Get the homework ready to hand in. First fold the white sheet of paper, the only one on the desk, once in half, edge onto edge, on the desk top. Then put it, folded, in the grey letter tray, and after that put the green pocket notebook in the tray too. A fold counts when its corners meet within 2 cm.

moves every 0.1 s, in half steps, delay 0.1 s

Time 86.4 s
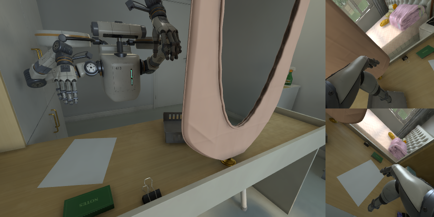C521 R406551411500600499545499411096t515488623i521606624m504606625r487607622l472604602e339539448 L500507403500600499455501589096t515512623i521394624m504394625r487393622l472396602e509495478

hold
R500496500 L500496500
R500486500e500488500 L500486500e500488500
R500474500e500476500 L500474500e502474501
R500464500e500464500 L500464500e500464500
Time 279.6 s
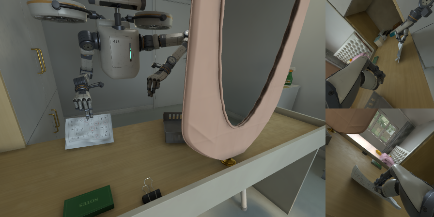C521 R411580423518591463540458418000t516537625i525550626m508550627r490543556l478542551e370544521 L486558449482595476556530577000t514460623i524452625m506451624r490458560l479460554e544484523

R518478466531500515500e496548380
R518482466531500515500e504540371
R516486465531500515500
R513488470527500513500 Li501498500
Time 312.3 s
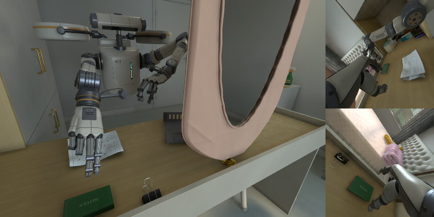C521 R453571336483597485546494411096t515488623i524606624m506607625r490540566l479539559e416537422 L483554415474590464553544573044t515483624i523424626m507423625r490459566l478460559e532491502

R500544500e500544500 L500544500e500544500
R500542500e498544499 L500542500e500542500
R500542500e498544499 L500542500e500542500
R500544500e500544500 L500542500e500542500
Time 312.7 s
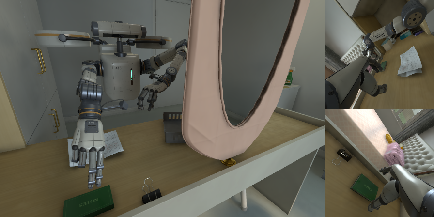C521 R453582337483597485546494411096t515488623i524606624m506607625r490540566l479539559e416547422 L483565415474590464553544573044t515483624i523424626m507423625r490459566l478460559e532501502

R500544500e500544500 L500544500e500544500
R500540500e500542500 L500540500e499540502
R500530500e500538500 L500530500e494532501
R500520500e500528500 L500520500e494520501
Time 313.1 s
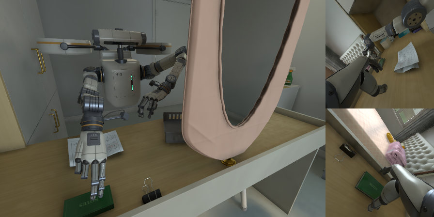C521 R453592337483597485546494411096t515488623i524606624m506607625r490540566l479539559e416556422 L483574415474590464553544573044t515483624i523424626m507423625r490459566l478460559e532510502

R500510500 L500510500e497510501
Le501504498
hold
R500502500
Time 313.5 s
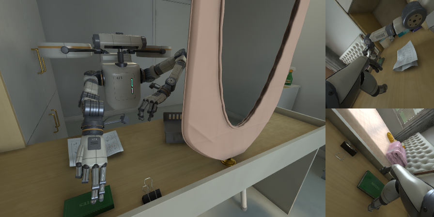C521 R453594336483597485546494411096t515488623i524606624m506607625r490540566l479539559e416560422 L483576415474590464553544573044t515483624i523424626m507423625r490459566l478460559e532513502

hold
hold
R500508500
R498518499
R495530497500502500500
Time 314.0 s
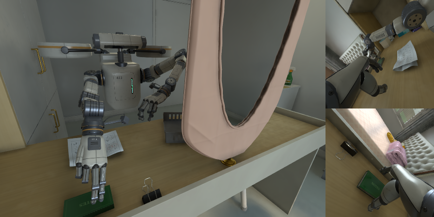C521 R453595336483597485546494411096t515488623i524606624m506607625r490540566l479539559e416560422 L483576415474590464553544573044t515483624i523424626m507423625r490459566l478460559e532513502

R492536497
R496534499
R498526499
R500522500
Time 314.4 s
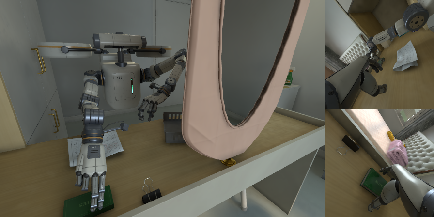C521 R452602336483597485545494411096t515488623i524606624m506607625r490540566l479539559e415563422 L483577415474590464553544573044t515483624i523424626m507423625r490459566l478460559e532513502

R500522500
R500516500
hold
R500502500
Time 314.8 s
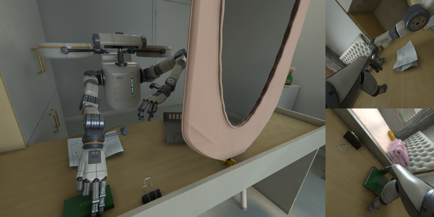C521 R452605336483597485545494411096t515488623i524607624m506607625r490540566l479539559e416564423 L483577415474590464553544573044t515483624i523424626m507423625r490459566l478460559e532513502

Rt500504501m500497500
Rt500516501m500488500
hold
Rt500512500m500502500
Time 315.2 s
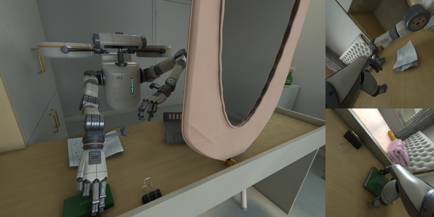C521 R452606336483597485545494411090t515498625i524606624m506599625r490540566l479539559e415564423 L483577415474590464553544573044t515483624i523424626m507423625r490459566l478460559e532513502

Rt500512500
Rt500505500i500496501m500495499r500500499
Rt500510500i499492503m500486500r500500497l500500498
Rt500504500i500495501m500495500r500499500l500500501
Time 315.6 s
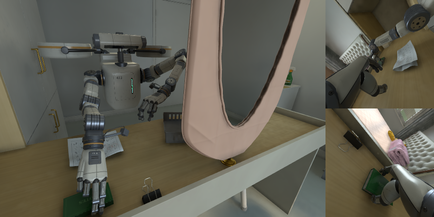C521 R452606336483597485545494411076t515510624i524603625m506597625r490540566l479539559e416564423 L483577415474590464553544573044t515483624i523424626m507423625r490459566l478460559e532513502

Rt500502500i500488500r500500501l500500501
hold
Ri500491499
Rt500510499i500503500m500497500r500500499l500500499
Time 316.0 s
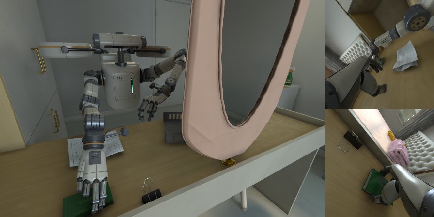C521 R452606336483597485545494411070t515509624i524593625m506596625r490540566l479539560e416564423 L483577415474590464553544573044t515483624i523424626m507423625r490459566l478460559e532513502

Rt501519498i499499501m500492500r500500497l500500497
Rt502525497i499494502m500489500l501500497
Rt501521497i499490502r500500497
Ri499488501m500487499r500500497l501501497
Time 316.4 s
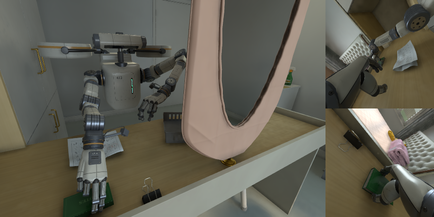C521 R452606336483597485545494411067t516514624i524596626m506596625r490540563l479539557e416564423 L483577415474590464553544573044t515483624i523424626m507423625r490459566l478460559e532513502

hold
Rt501521496i499489501m500487499r500500497l500500498
Ri500490501r500500497l500500498
hold
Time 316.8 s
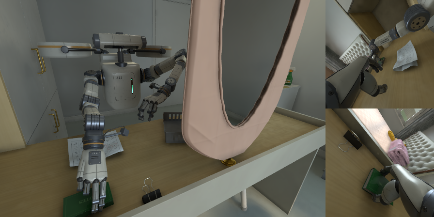C521 R452606336483597485545494411067t516513624i523595626m506595625r490540560l479540554e416564423 L483577415474590464553544573044t515483624i523424626m507423625r490459566l478460559e532513502

R499494502r500501498l500501498
R498484503
R495470511
R493458522r499501499l500501499
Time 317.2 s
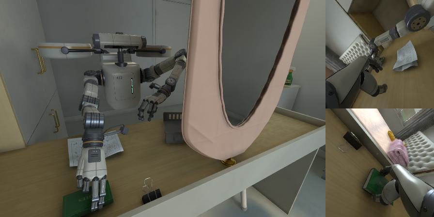C521 R451604337483597485545494411067t516513624i524595626m506595625r490541558l479541552e415564423 L483577414474590464553544573044t515483624i523424626m507423625r490459566l478460559e532513502

R487450537500498500500
R481442554500496500500
R478442569r500501499
R473446581502496501500
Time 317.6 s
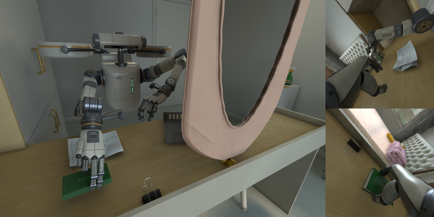C521 R448592346483597484546493412067t516513624i524595626m506595625r490542557l478542551e408572424 L483577415474590464553544573044t515483624i523424626m507423625r490459566l478460559e532513502

R469460590
R466476598503498499500
R465490599
R463498603
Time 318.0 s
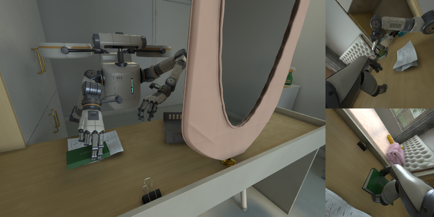C521 R441584366484597483548493413067t516513624i524595626m506595625r490542556l478542551e399581427 L483577415474590464553544573044t515483624i523424626m507423625r490459566l478460559e532513502

R464502601
R464502601e463530526
R468502596e442508512
R468502592e407472496
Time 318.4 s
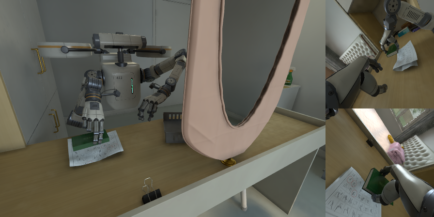C521 R433584388484597483548492413067t516513624i524595626m506595625r490542556l478542551e390589434 L483577415474590464553544573044t515483624i523424626m507423625r490459566l478460559e532513502

R470504581e401450490
R481504550e440462494
R494502516
hold
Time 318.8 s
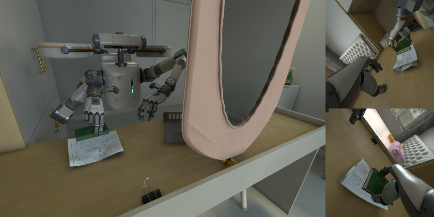C521 R428585402484597483548493413067t516513624i524595626m506595625r490542556l478542551e373583433 L483577415474590464553544573044t515483624i523424626m507423625r490459566l478460559e532513502

hold
R500510500
R500524500e480498508
R500534500e469494511
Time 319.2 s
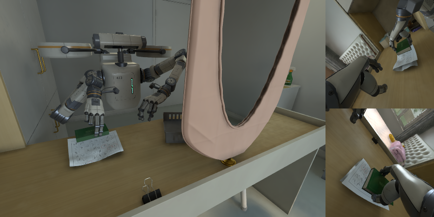C521 R428586402484597484548494412067t516513624i524595626m506595625r490542556l478542551e372583433 L483577415474590464553544573044t515483624i523424626m507423625r490459566l478460559e532513502

R500538500e474500514
R500534500
R500526500
R500524500
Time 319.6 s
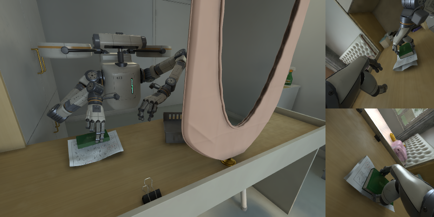C521 R428594402484597484548494412067t516513624i524595626m506595625r490542556l478542551e367583436 L483577415474590464553544573044t515483624i523424626m507423625r490459566l478460559e532513502

R500522500
R500522500
R500524500
R500522500
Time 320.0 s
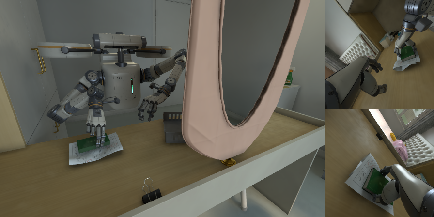C521 R429600402484597484548494412067t516513624i524595626m506595625r490542556l478542551e364584439 L483577415474590464553544573044t515483624i523424626m507423625r490459566l478460559e532513502

R500522500
R500522500
R500522500
R500514500
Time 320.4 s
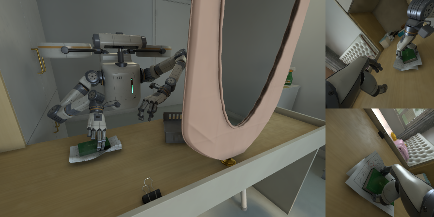C521 R429604402484597484548493413067t516513624i524595626m506595625r490542556l478542551e363586441 L483577415474590464553544573044t515483624i523424626m507423625r490459566l478460559e532513502

R499508502
hold
hold
L481510490503506499500t500495500i500505500m500505500
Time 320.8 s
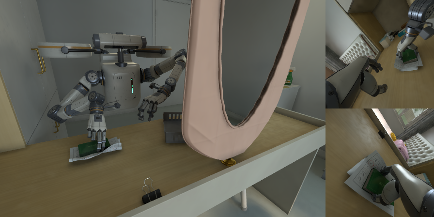C521 R429605402484597483548493413067t516513624i524595626m506595625r490542556l478542551e362586442 L483577415474590464553544573044t515483624i523424626m507423625r490459566l478460559e532513502

L459520475503510499500
L438530464504514498500i500505500m500505500
L425534457502518497500t500496500i500505500m500505500
Rt501524496i499489501m500487500r500501499 L418538453502520497500i500505500m500505500
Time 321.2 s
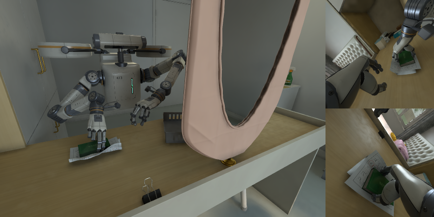C521 R429605402484597483548493413067t516513624i524595626m506595625r490542556l478542551e362586442 L472582409473591469560541569034t515478624i523430626m507429625r490459566l478460559e527515493

L420538454502520497500t500497500i500506500m500505500
L426538456501518498500t499497500i500506500m500505500e446536433
R500502500 L443538462500514500500t499497500i500506500m500505500e462548449
R500494500 L467538473500508500500t500496500i500506500m500505500e480546468
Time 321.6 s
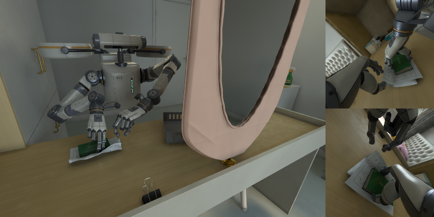C521 R429605402484597483548493413067t516513624i523595626m506595625r490543556l478542551e362586442 L456590399470592475570539560024t515475624i523437626m507435625r490459566l478460559e515520476

R500486500 L487534484t500496500i500506500m500505500e495540482
R500488500 L501524488t500496500i500506500m500505500e503530492
R500494500 L504518491t500496500i500506499m500505500e503524495
L505518489t500496500i500506499m500505500e501520496
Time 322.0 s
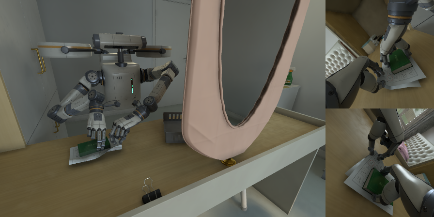C521 R428604402484597484548493412067t516513624i523595626m506595625r490543556l478542551e363586441 L453596396470592476571538559014t515471624i523443626m507441625r490459566l478460559e512529471

L506520487t500496500i500506500m500505500e497520493
L505522489t500496500m500505500e497522493
L504524491t500496500i500505499m500505500e497524493
L504522491t500495500m500505500e499526494
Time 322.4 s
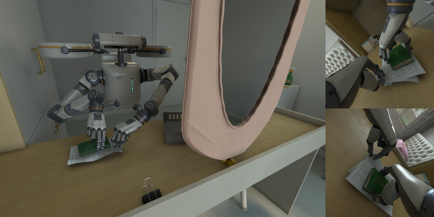C521 R428603402484597484548494413067t516513624i523595626m506595625r490543556l478542551e363585441 L454601393470592476571539559001t515465624i524451625m507448625r490459566l478460559e512533469

L503520492t500495500m500505500e499522497
L504522493t500495500e496520495
L504522493t500495500e498522496
L502514497t500494500
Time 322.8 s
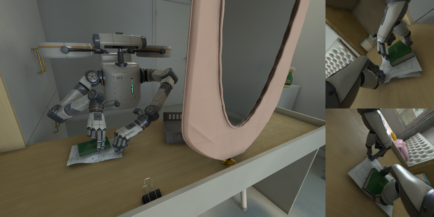C521 R428603402484597484548494412067t516513624i523595626m506595625r490543556l478542551e363586441 L455606392470592476571539559000t515462625i524453625m507452626r490459566l478460559e511538468

Lt499494500
Lt499494499
Lt500495498i498504499m499505498
Lt500487495i497508497m498509495r500500498l501500499
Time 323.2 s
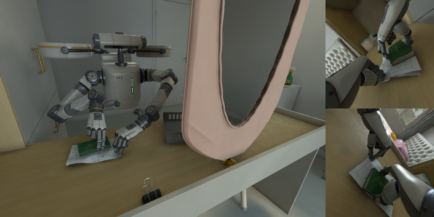C521 R428603402484597484548493413067t516513624i523595626m506595625r490543556l478542551e363586441 L455606391470592475571539559000t516458625i525450626m507450627r490459566l478460559e511539468

Lt501480491i495512495m498513493r500500497l501500497
Lt502478490i496512495m498513492r500500497
Li496512495r500500497l501500498
Lr500500497l500500498
